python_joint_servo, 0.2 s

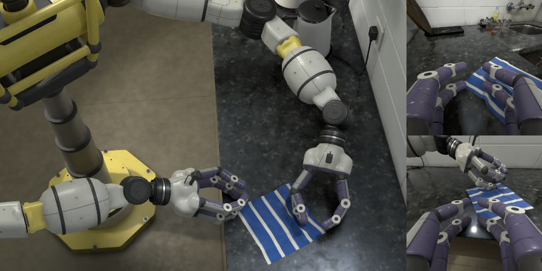R joints 85 15 -102 90 -147 18 -34, 812 255 904, 44 80 -41, 88 -48 0, 17, tips 30 -21 235, 29 21 234, -29 21 235, -29 -21 235. L joints 72 46 -76 59 141 -44 16, 1027 387 903, 53 -74 -40, -81 -58 0, 41, tips 29 34 234, 29 -33 235, -29 -36 234, -29 36 234. Torso joints 588. Camera 1476 -252 2420, -50 30 -81, 60 80 -7
right.servo_j([1.480, 0.255, -1.781, 1.567, -2.560, 0.312, -0.588])
right.gripper.move(0.017)
right.move_thumb(0.030, -0.021, 0.235)
right.move_index(0.029, 0.021, 0.234)
right.move_middle(-0.029, 0.021, 0.235)
right.move_ring(-0.029, -0.021, 0.235)
left.servo_j([1.252, 0.805, -1.329, 1.029, 2.459, -0.774, 0.287])
left.gripper.move(0.041)
left.move_thumb(0.029, 0.034, 0.234)
left.move_index(0.029, -0.033, 0.235)
left.move_middle(-0.029, -0.036, 0.234)
left.move_ring(-0.029, 0.036, 0.234)
torso.move(0.588)

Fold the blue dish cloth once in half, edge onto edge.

right.servo_j([1.477, 0.253, -1.783, 1.562, -2.559, 0.309, -0.589])
right.move_thumb(0.030, -0.021, 0.234)
right.move_middle(-0.029, 0.022, 0.235)
left.servo_j([1.252, 0.795, -1.326, 1.005, 2.458, -0.785, 0.282])
left.gripper.move(0.044)
left.move_thumb(0.029, 0.035, 0.235)
left.move_index(0.029, -0.034, 0.235)
left.move_middle(-0.029, -0.045, 0.235)
left.move_ring(-0.029, 0.043, 0.235)
